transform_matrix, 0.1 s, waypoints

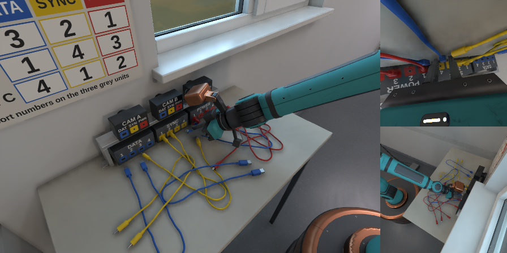R 619 457 18, 55 58 -60, -72 69 1, 24. Camera 131 655 506, 70 -26 -66, -37 -93 -3
matrix: -0.420 -0.721 0.551 0.619 -0.431 0.692 0.579 0.457 -0.799 0.005 -0.601 0.018; gripper: 0.024

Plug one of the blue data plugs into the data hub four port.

matrix: -0.411 -0.724 0.554 0.620 -0.435 0.690 0.579 0.457 -0.801 -0.003 -0.599 0.018
